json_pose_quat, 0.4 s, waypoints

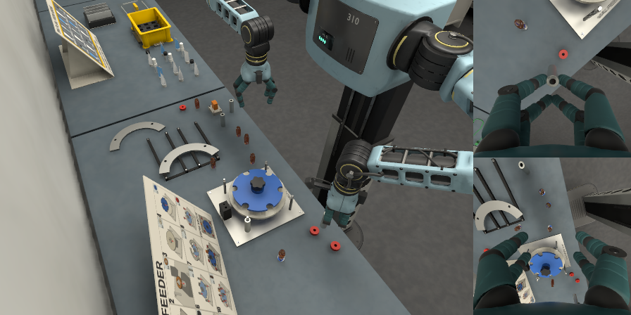R 280 -133 1103, 1 -1 -100, -94 34 -1, 69, tips 18 -43 131, 19 43 131, -19 43 131, -19 -43 131. L 294 284 1011, 0 1 -100, -76 -65 -1, 13, tips 18 15 131, 19 -14 130, -19 -6 130, -19 6 130. Base. Camera 714 544 1753, -31 -57 -76, -87 49 -2
{"right": {"position": [0.280, -0.133, 1.103], "rotation": [0.000, -0.574, 0.819, -0.004], "gripper": 0.069, "thumb": [0.018, -0.043, 0.131], "index": [0.019, 0.043, 0.131], "middle": [-0.019, 0.043, 0.131], "ring": [-0.019, -0.043, 0.131]}, "left": {"position": [0.294, 0.284, 1.011], "rotation": [0.005, -0.907, 0.421, 0.001], "gripper": 0.013, "thumb": [0.018, 0.015, 0.131], "index": [0.019, -0.014, 0.130], "middle": [-0.019, -0.006, 0.130], "ring": [-0.019, 0.006, 0.130]}, "base": [0.000, 0.000, 0.000]}

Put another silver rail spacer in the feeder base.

{"right": {"position": [0.281, -0.133, 1.102], "rotation": [0.000, -0.574, 0.819, -0.003], "gripper": 0.070, "middle": [-0.019, 0.044, 0.131], "ring": [-0.019, -0.044, 0.131]}, "left": {"position": [0.300, 0.153, 1.004], "rotation": [0.002, -0.907, 0.421, -0.001], "gripper": 0.000, "thumb": [0.018, 0.009, 0.128], "index": [0.019, -0.004, 0.127], "middle": [-0.019, 0.002, 0.126], "ring": [-0.019, -0.002, 0.126]}}
